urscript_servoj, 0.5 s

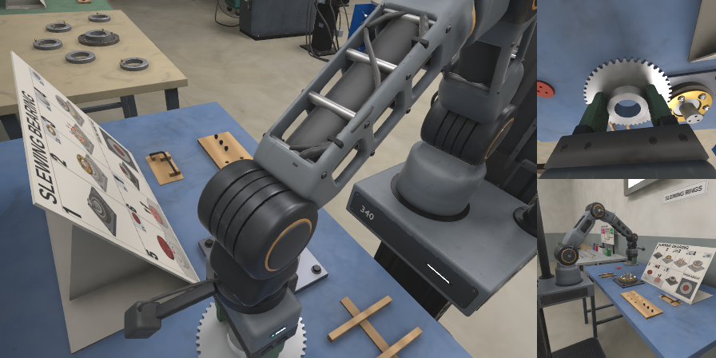R joints -8 32 93 0 54 8, 550 71 111, 1 0 -100, 0 -100 0, 58. Torso joints 505. Base. Camera 652 214 482, -47 -61 -63, -83 55 8
servoj([-0.1439, 0.5648, 1.6231, -0.0023, 0.9483, 0.1471])
rq_move(98)
set_torso([0.505])
set_base([0.000, 0.000, 0.0000])

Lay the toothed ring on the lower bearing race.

servoj([-0.0154, 0.3792, 1.9019, -0.0029, 0.8592, 0.0200])
rq_move(125)
set_base([0.000, 0.000, -0.0001])
